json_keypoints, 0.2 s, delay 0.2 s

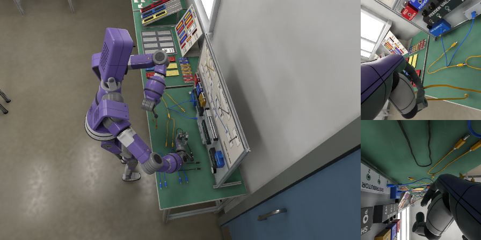R 457 -151 147, 52 76 39, -32 60 -73, 6, tips 18 32 106, 18 62 107, 6 44 74, -10 41 66. L 246 24 248, -26 30 -92, -74 -67 0, 0, tips 18 -39 107, 20 -51 108, 7 -45 63, -10 -43 56. Base. Camera 153 -886 1576, 17 50 -85, 98 -19 8
{"right": {"points": [394.0, -241.3, 99.6, 461.0, -158.4, 156.4, 452.6, -142.6, 137.2], "thumb": [17.7, 31.6, 106.2], "index": [17.9, 62.2, 107.3], "middle": [6.1, 43.5, 74.3], "ring": [-10.1, 40.6, 66.0]}, "left": {"points": [277.1, -11.6, 357.7, 238.1, 17.6, 247.6, 253.0, 31.0, 247.7], "thumb": [18.4, -39.0, 106.7], "index": [19.9, -51.3, 107.8], "middle": [6.6, -44.8, 62.7], "ring": [-10.0, -42.7, 55.7]}, "base": [0.0, 0.0, 0.000]}

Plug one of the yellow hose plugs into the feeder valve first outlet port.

{"right": {"points": [393.8, -241.0, 99.0, 460.8, -158.2, 155.9, 452.3, -142.3, 136.4], "thumb": [17.4, 30.9, 106.7], "index": [18.5, 62.8, 107.7], "middle": [6.1, 43.8, 74.9], "ring": [-10.1, 40.8, 66.2]}, "left": {"points": [295.1, 20.9, 326.9, 257.8, 51.6, 216.6, 273.7, 64.4, 216.7], "thumb": [18.3, -45.5, 103.4], "index": [20.5, -45.3, 104.5], "middle": [6.6, -44.6, 62.8], "ring": [-9.9, -42.4, 56.0]}, "base": [-0.1, 0.1, 0.000]}
